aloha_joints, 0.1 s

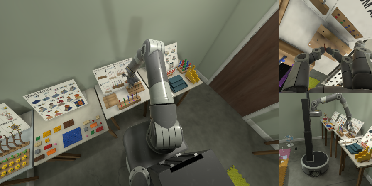R joints 16 66 18 88 -47 30 67, 674 -27 881, 11 -1 -99, 66 -74 8, 0, tips 0 -13 176, 30 102 174, 0 11 178, -30 100 174. Torso joints 968. Base. Head -20 58. Camera 5 133 1823, 50 -18 -85, -34 -94 0
[0.272, 1.158, 0.316, 1.532, -0.829, 0.523, 1.175, 0.00, 0.000, -0.013, 0.176, 0.030, 0.102, 0.174, 0.000, 0.011, 0.178, -0.030, 0.100, 0.174, 0.968, 0.000, 0.000, 0.000, -0.347, 1.013]

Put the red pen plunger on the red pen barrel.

[0.269, 1.170, 0.313, 1.524, -0.829, 0.518, 1.177, 0.00, 0.000, -0.008, 0.174, 0.030, 0.108, 0.169, 0.000, 0.002, 0.174, -0.030, 0.099, 0.175, 0.988, 0.000, 0.000, 0.000, -0.347, 1.013]
